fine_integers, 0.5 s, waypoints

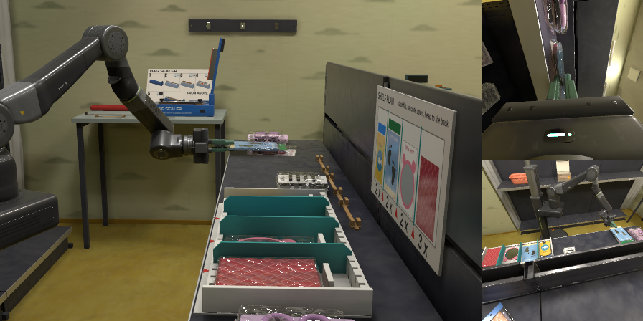R 715 -351 19, 42 -91 1, 0 1 100, 9. Base. Camera -819 -1061 342, 89 39 -22, 40 -92 0
71483,-35118,1863,15384,3365,3392,936,0,0,0

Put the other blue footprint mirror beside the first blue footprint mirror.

71416,-35160,2632,15417,3374,3385,632,14,-15,0
